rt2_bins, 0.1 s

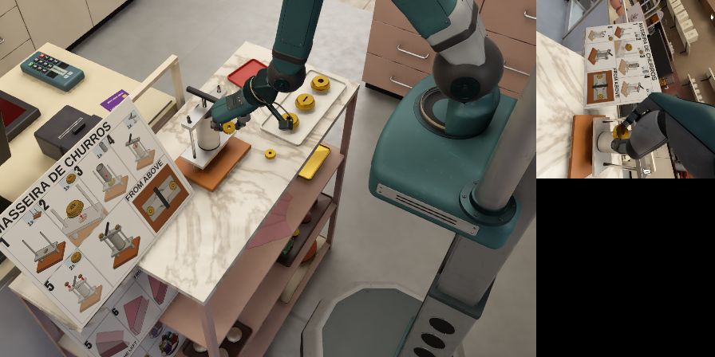R 498 103 213, 25 -28 -92, 76 65 1, 12, tips 16 28 124, 15 66 125, 7 45 63. Base. Camera -27 812 1135, 32 -53 -78, -86 -51 0

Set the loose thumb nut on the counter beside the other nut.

0 122 122 114 128 129 125 255 128 128 128 128 128 128 128 128 128 128 128 128
